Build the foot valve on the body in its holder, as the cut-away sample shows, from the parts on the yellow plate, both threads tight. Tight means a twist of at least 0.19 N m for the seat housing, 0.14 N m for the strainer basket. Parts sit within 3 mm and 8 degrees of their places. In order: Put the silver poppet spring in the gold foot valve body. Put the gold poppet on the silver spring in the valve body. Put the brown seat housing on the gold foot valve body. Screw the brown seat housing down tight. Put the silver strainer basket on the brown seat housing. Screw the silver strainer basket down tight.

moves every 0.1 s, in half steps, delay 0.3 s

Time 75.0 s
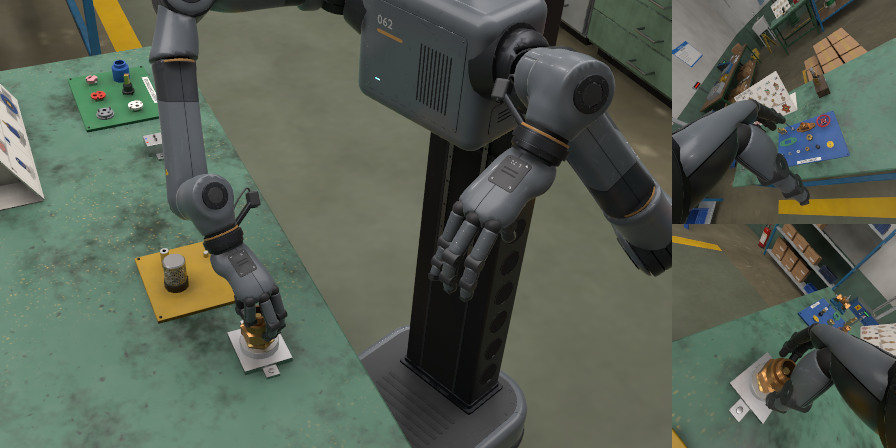C539 R473756511500600500579500439059t517509623i527584625m506584624r487540567e441656593 L545666450500600500574500568096t517513622i529394623m506393625r482393621e615689487

R502498499502390499500
R502500499502388499500
R502500499500388500500
R502498499501390502500
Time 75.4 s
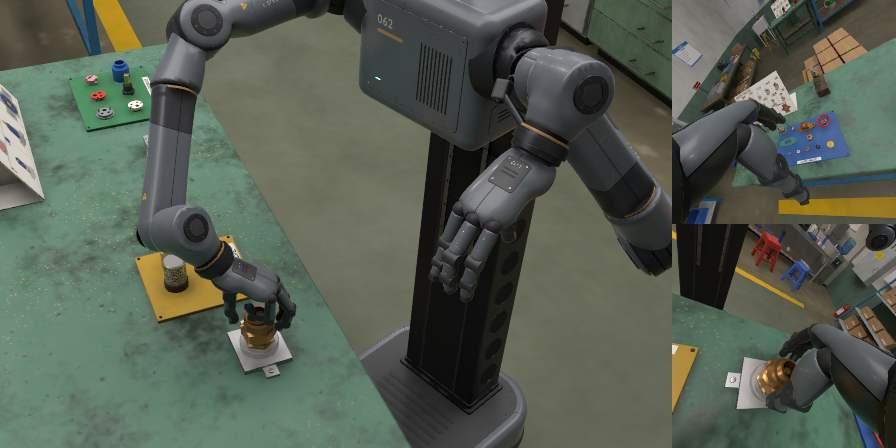C539 R473756511500600500599500516059t517509623i527584625m506584624r487540567e451664578 L545666450500600500574500568096t517513622i529394623m506393625r482393621e615689487

R502496499501390502500
R502498499501390502500
R502500499501388502500e548490471
R502500499501388502500
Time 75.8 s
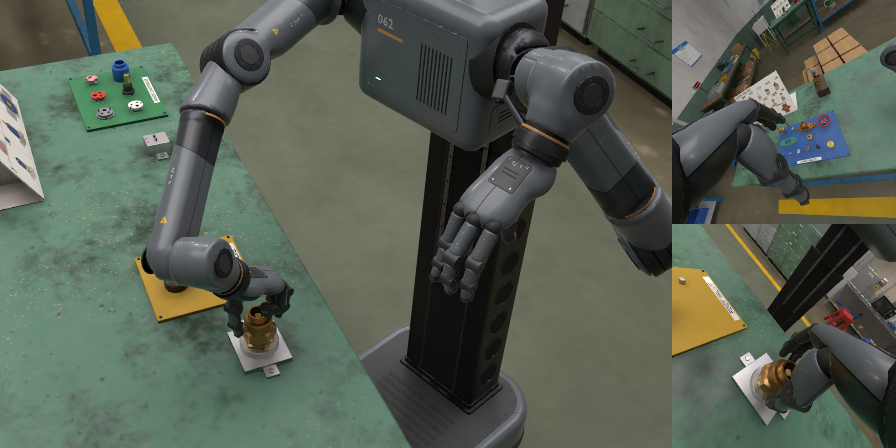C539 R472756511500600500556500583059t517509623i527584625m506584624r487540567e467670565 L545666450500600500574500568096t517513622i529394623m506393625r482393621e615689487

R502498499501390502500e515458489
R500498500500390500500e499452496
R500498500500390500500e490446500
R502498499500390500500e486444508
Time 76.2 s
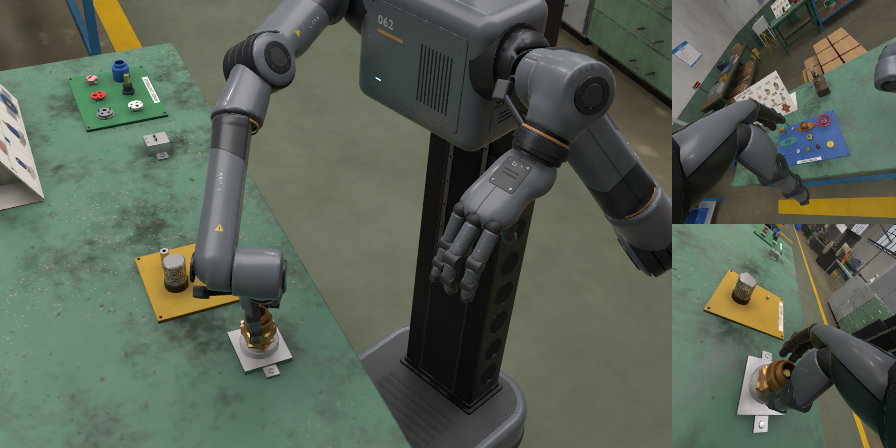C539 R472756511500600500478500598059t517509623i527584625m506584624r487540567e474664560 L545666449500600500574500568096t517513622i529394623m506393625r482393621e615689487

R500498497500390500500
R502498499500406500500e484454512
R503498500500428500500e476472518
R503498500498452501500
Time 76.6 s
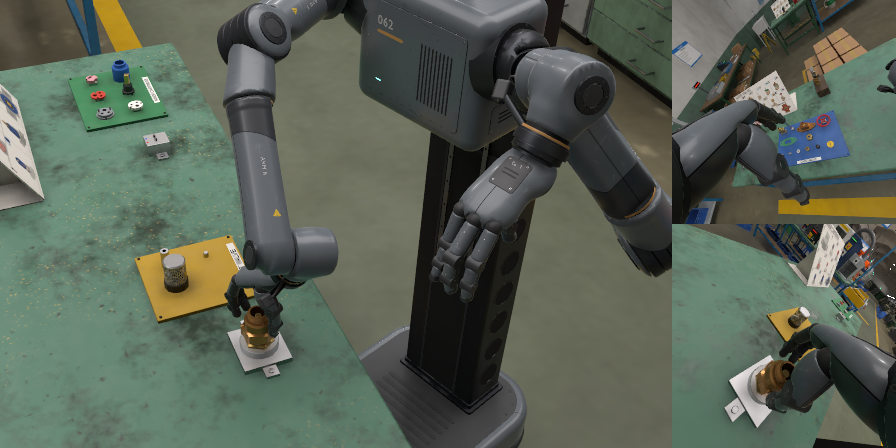C539 R472756511500600500413500550059t517509623i527584625m506584624r487540567e471653561 L545666450500600500574500568096t517513622i529394623m506393625r482393621e615689487

R500500500498472501500
R500500500500488500500
hold
R500500500500500500500
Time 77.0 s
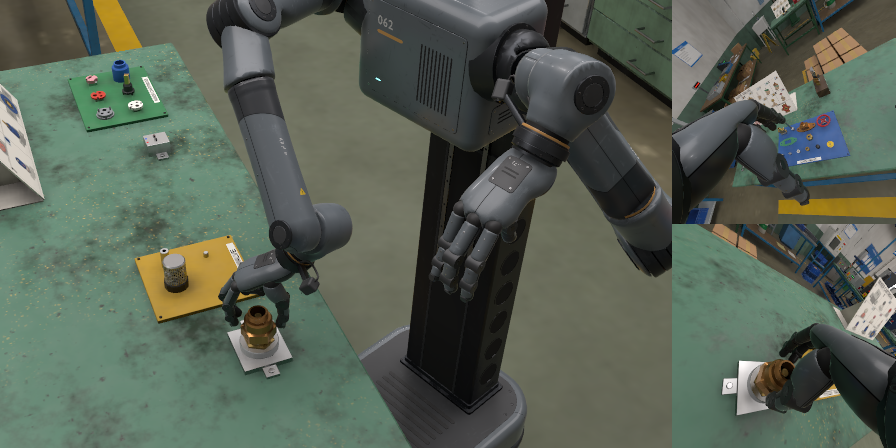C539 R473756511500600499401500512059t517509623i527584625m506584624r487540567e468648564 L545666450500600500574500568096t517513622i529394623m506393625r482393621e615689487

hold
Rt500502500i500498500m500499500
Rt500508500i499493500m500493500
Rt500512500i499489500m500489500
Rt500506500i500498500m500498500
Rt501513498i500495499m500496499r500500497
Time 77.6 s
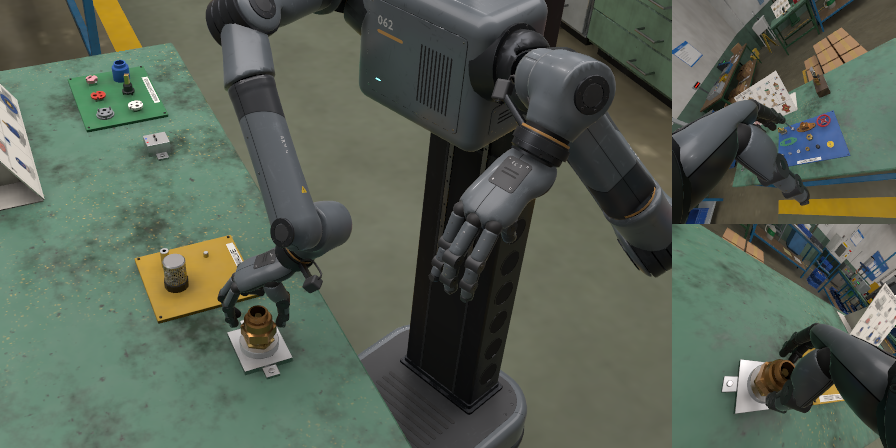C539 R473756511500600500401500510057t517510623i527583625m506584624r487540567e467647564 L545666450500600500574500568096t517513622i529394623m506393625r482393621e615689487

Rt502521496i499492499m500493498
Rt502523495i499490499m500490498r500500497
Rt502524495i499488498m500489498r500500497
Rt502524494i499487498r500500497
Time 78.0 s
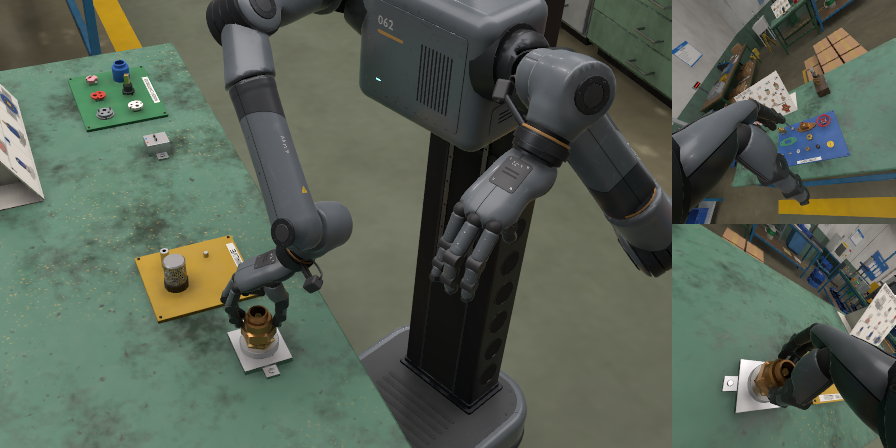C539 R473756511500600500401500510041t517518623i526576624m506576624r487540565e468647564 L545666450500600500574500568096t517513622i529394623m506393625r482393621e615689487

R496500501500508500500r500500497
R496500501500518500500r500500497
R496502501500538500500t503523495i499489498m500491498
R496502501500560500500t503521495i499490498m500492498r500501497
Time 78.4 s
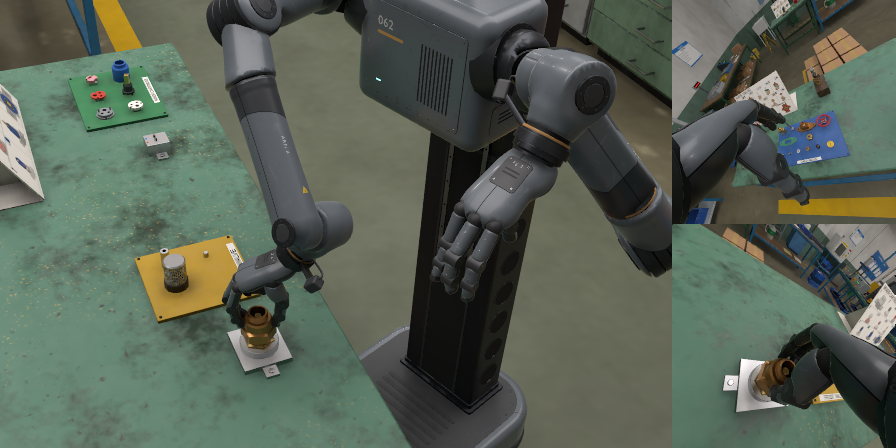C539 R473756511500600499401500512038t516519623i526574625m506574624r487540561e468648564 L545666450500600500573500568096t517513622i529394623m506393625r482393621e615689487

R496502501500582500500t503519496i499492498m500493498
R497502502500600500500t503517497i499493499m500494499
R495502504500612500500t503516497m500495499r500501499
R495502504500614500500
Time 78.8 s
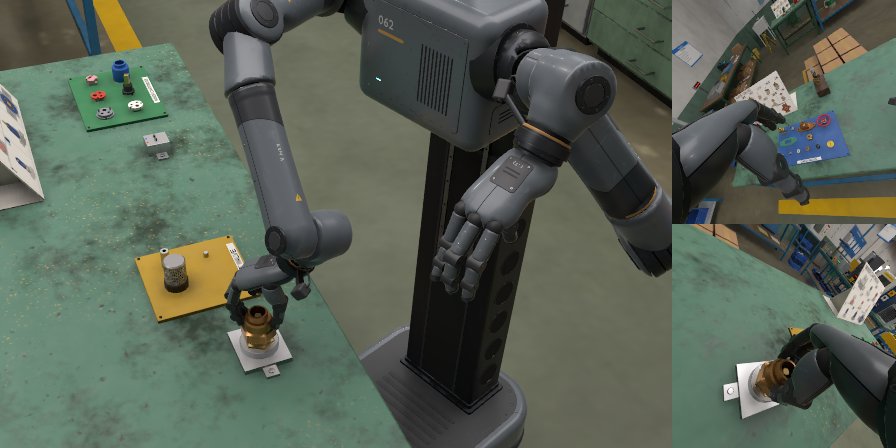C539 R473756511500600499410500543038t516519623i526574625m506574624r487541558e469655562 L545666450500600500573500568096t517513622i529394623m506393625r482393621e615689487

R497502502500614500500t503515497i500494499r500501499
R497502502500612500500
R498502504500612500500
R498504504500612500500t503518497i499493499
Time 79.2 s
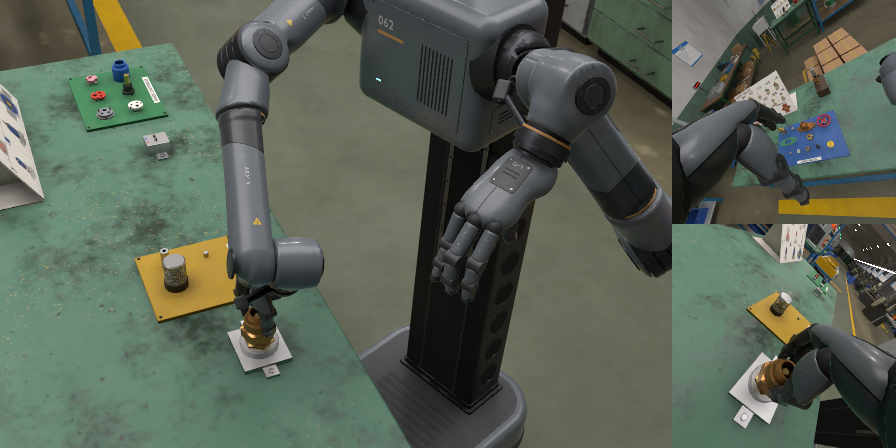C539 R473756511499600500469500595039t516519623i526574625m506574624r486542557e471669562 L545667449500600500573500568096t517513622i529394623m506393625r482393621e615689487

R497504502500614500500t504520496i499492498m500493498
R497504502499614498500
R498502504499614498500t504520496
R498502504499614498500t504521495i499491498
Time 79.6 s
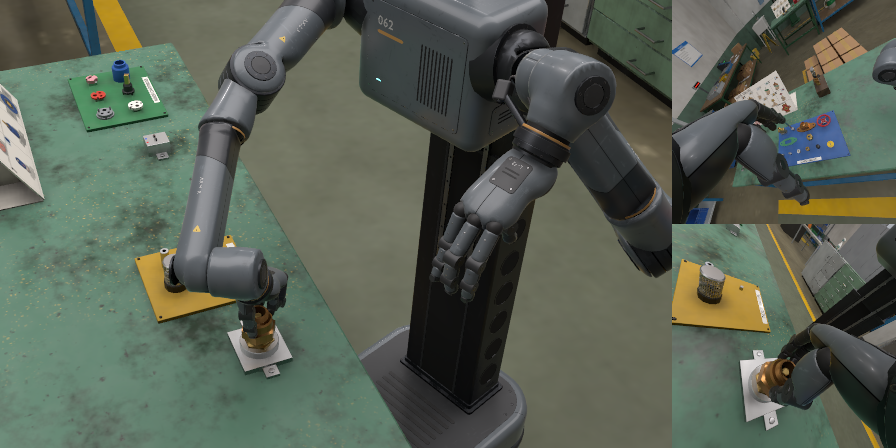C539 R473756511499600500557500582039t516519623i526574625m506574624r486543556e466677567 L545667449500600500574500568096t517513622i529394623m506393625r482393621e615689487

R497502502499614498500t504522495i499490499m500492498
R498502504499614498500t504523495e427490594
R500502503500614500500m500491498
R500502503500614500500t503521495i499489498
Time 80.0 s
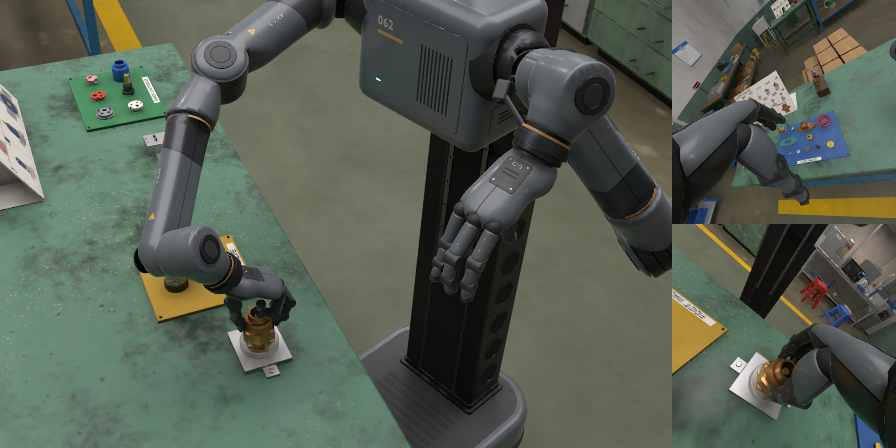C539 R473756511499600500599501513038t517519623i526575624m506574624r486543556e449677584 L545667450500600500574500568096t517513622i529394623m506393625r482393621e615689487

R500504503499610498500t503519496i499490498m500492498
R498504501499604498500t502518496m500493498
R500502500499592498500t502517497i499491499
R503502500499576498500
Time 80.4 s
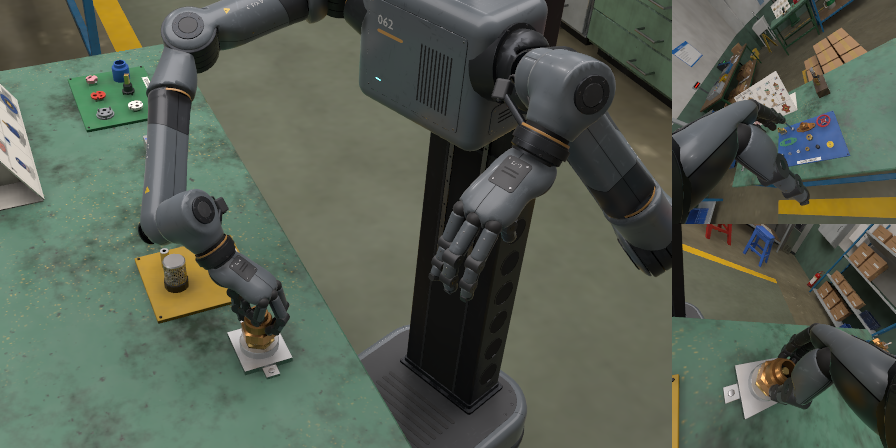C539 R473756511499600501583501444038t517520623i526575625m506574624r486543556e438671601 L545666450500600500574500568096t517513622i529394623m506393625r482393621e615689487

R504502499502564499500
R506502501502558499500e579362387
R501502502500550500500
R498502501501542502500t505517497i499493499m500494499
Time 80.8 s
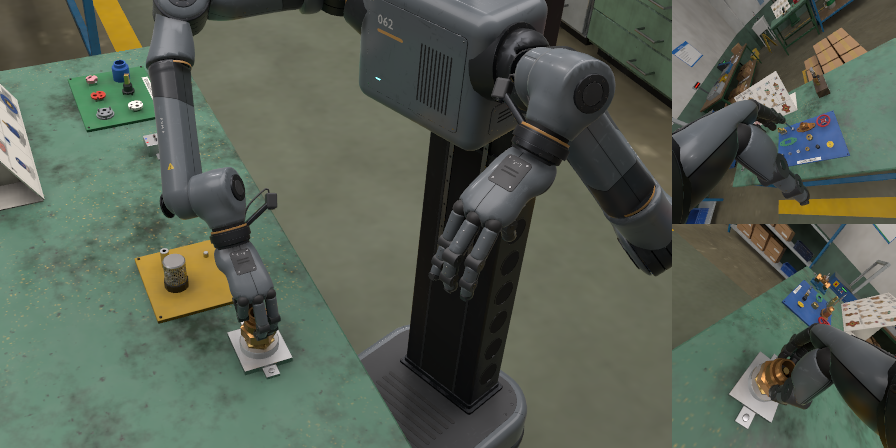C539 R473756511501600500534499406039t516519623i526575625m506574624r486543556e441650594 L545666450500600500574500568096t517513622i529394623m506393625r482393621e615689487

R499500498501536502500t505516497e548466458
R499500498501536502500m500495499e522488482
R500502500500536500500i499493499e515494487
R500502500500534503500t503515498e522492482
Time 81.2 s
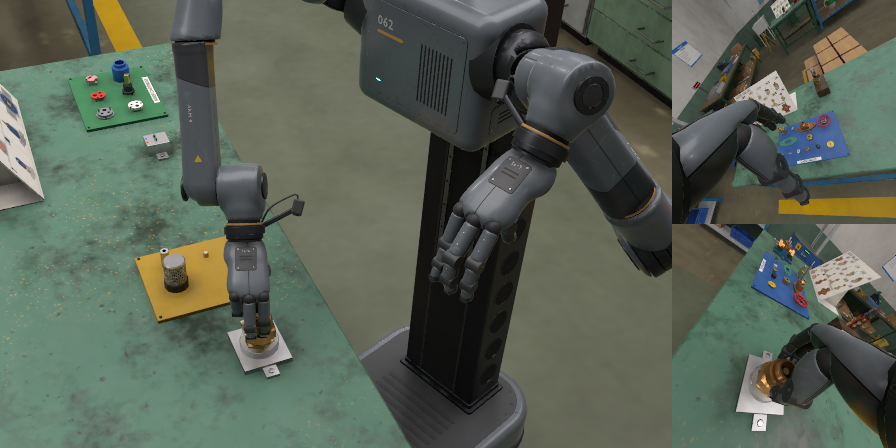C539 R473756511501600500500500400039t516519624i526574625m506574624r486543556e455634579 L546667449500600500573500568096t517513622i529394623m506393625r482393621e615689487

R502502499501548502500t502515497m500496499
R502502496500572500500t502516497e561486454
R500502497498586501500e554496459
R499502498501582502500e524514475
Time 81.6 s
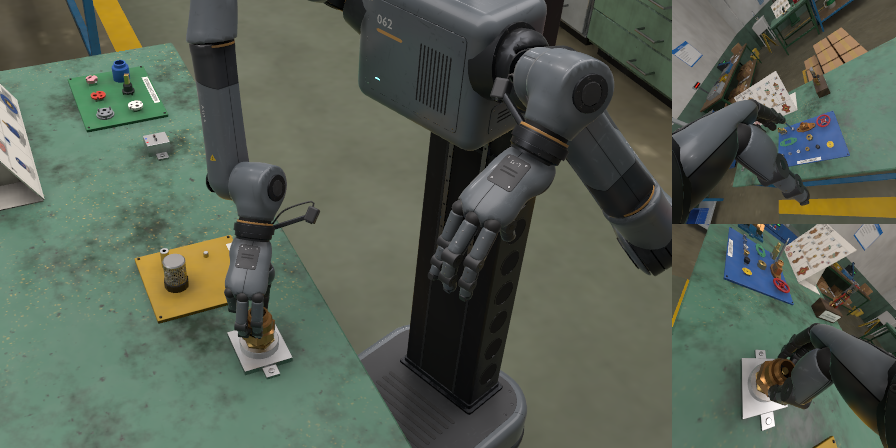C539 R473756511501600500473500404039t518519624i526575625m506574624r486543556e461631574 L545666450500600500574500568096t517513622i529394623m506393625r482393621e615689487

R500502500501568502500e496528491
R498502501501548502500e483530500
R498502501500532500500e481528504
R498502501500520500500e482522506
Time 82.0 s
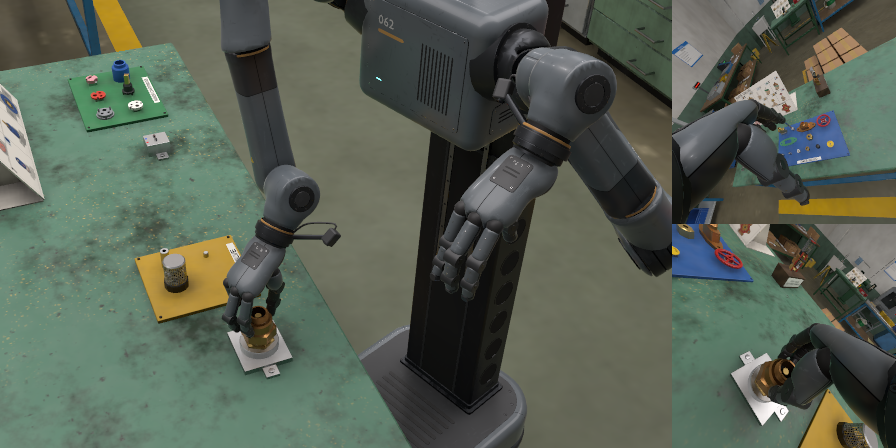C539 R473756511501600499424500434039t517518624i526574625m506573624r486543556e466633569 L546666450500600500574500568096t517513622i529394623m506393625r482393621e615689487

R497502500500512500500 L498498501
Re492508503
hold
hold
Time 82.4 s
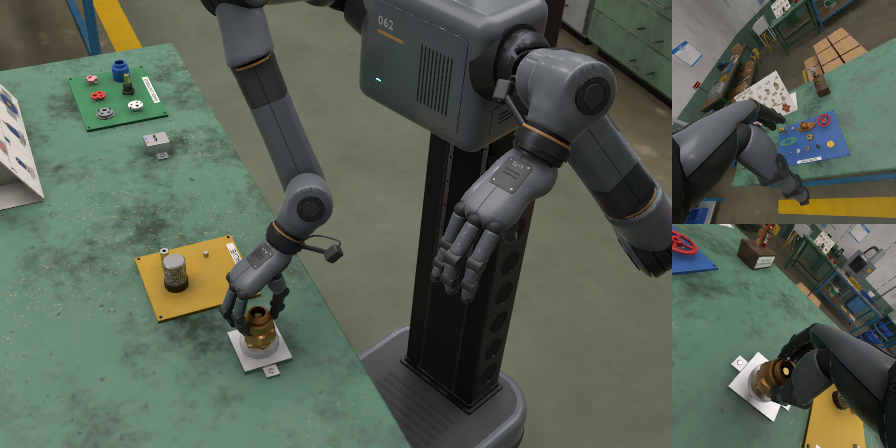C539 R473756511500600499412500452039t516519623i526574625m506574624r486543556e463637570 L545666450500600500573500568096t517513622i529394623m506393625r482393621e615689487

R496502501500504500500t505519496i499491498m500494498r500500501e492508503
R496502501500510500500t506530492i499486497m500489497e488516504
R496502501500516500500t506534490i499484496m500487496e481522508
R496502501500522500500t506536489i499482496m500486496e482534506
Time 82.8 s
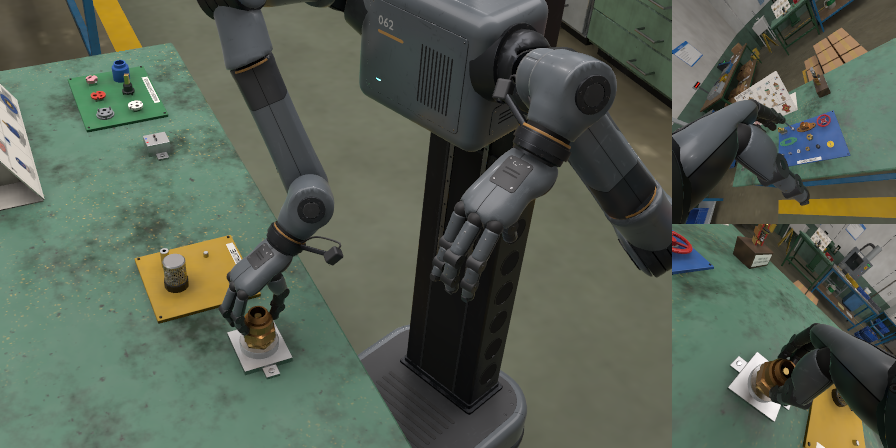C539 R473756511500600499412500453039t516518623i526574625m506574624r486543556e462639570 L545666450500600500573500568096t517513622i529394623m506393625r482393621e615689487

R496502501500528500500e484538504
R496502501500530500500
R496502501500530500500
R496502501500530500500t509536488
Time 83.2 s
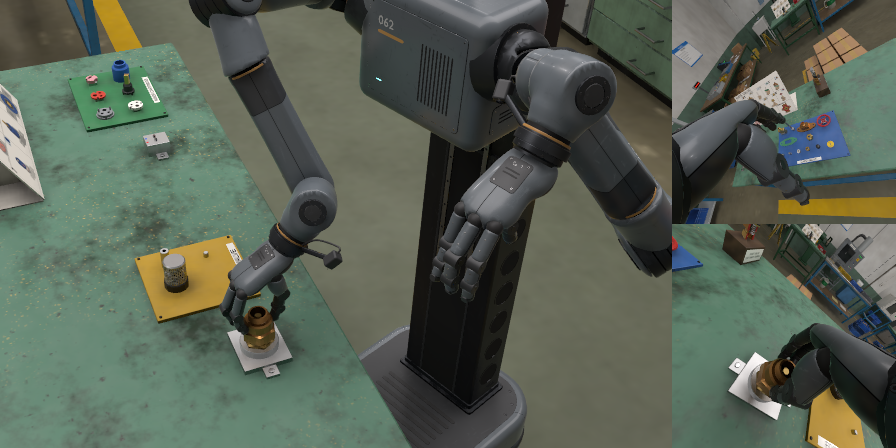C539 R473756511500600499406499466037t515519623i526574625m506572624r486543557e459644571 L545666449500600500573500568096t517513622i529394623m506393625r482393621e615689487

R497502502500526500500
R497502502500520500500
hold
hold
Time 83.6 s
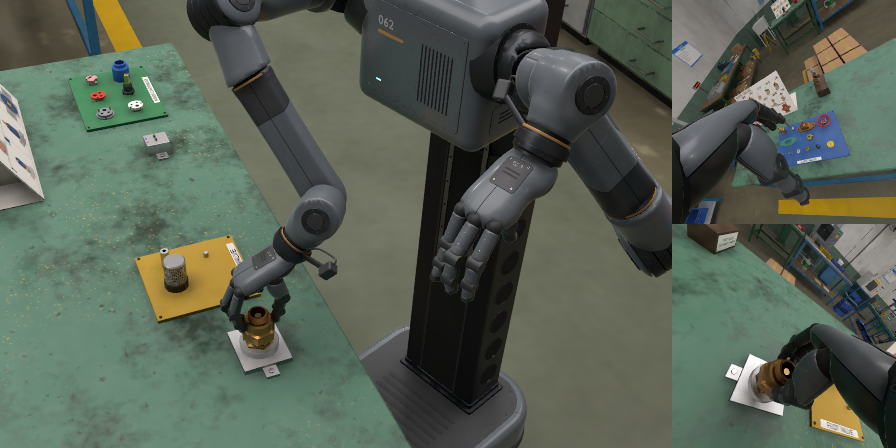C539 R473757510500600500401500483037t514519623i526574625m506573624r486543557e460648570 L545666449500600500573500568096t517513622i529394623m506393625r482393621e615689487

Rt511535488i498482495r500500499 L498500501
hold
Rt509527493i499486497m500490497
Rt503509499i500495499m500496499r500500501
R496502498499500498500t499500500i500501500m500501500r500500501
R496502498499498498500t499499500m500502500
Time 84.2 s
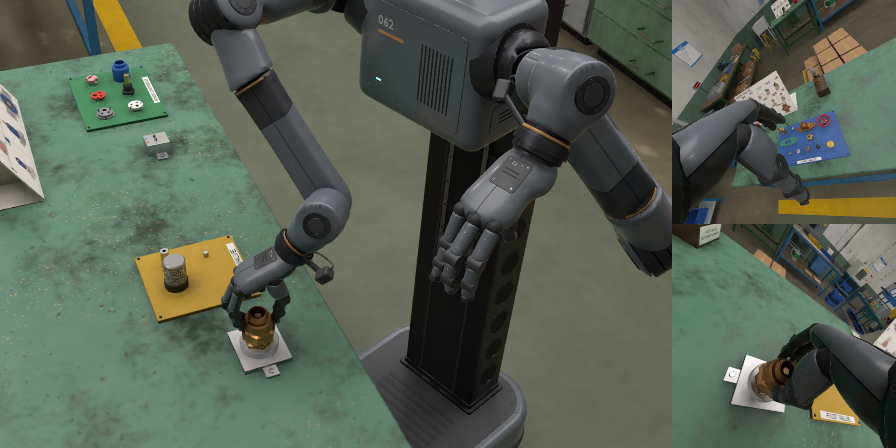C539 R473757511499600500401499489037t514519623i526574625m506572624r486543556e460648570 L545666450500600500574500568096t517513622i529394623m506393625r482393621e615689487

R499502498500496500500t500499500i500502500m500503500
R499500498500496500500t500499500i500503500m500503500
R499494498500494500500t501495499i501506500m500506500r500499501
R499480498500492500500t502490499i501510500m500511500r500499505
R497466500499482498500t503490500i501509500r500499505
